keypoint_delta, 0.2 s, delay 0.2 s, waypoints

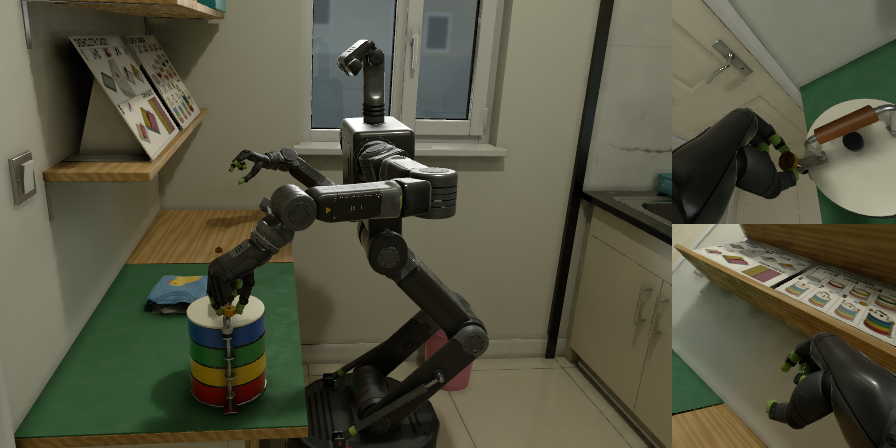R -327 461 1929, -61 57 -54, -43 -82 -38, 26, tips 15 18 124, 15 75 125, 7 43 74, -10 40 66, -22 39 59. L -182 477 952, -6 100 0, 93 6 37, 10, tips 15 -29 124, 15 -62 125, 7 -45 63, -10 -43 56, -22 -42 51. Base. Camera 700, 1 31 95, 100 -3 0

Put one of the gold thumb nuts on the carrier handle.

R499500501504504500500497497t500500500i500500500m500500499r500500500l500500499 L498503499493499498511501505t501490497i501509497m500500500r500500500l501501501 B500500500
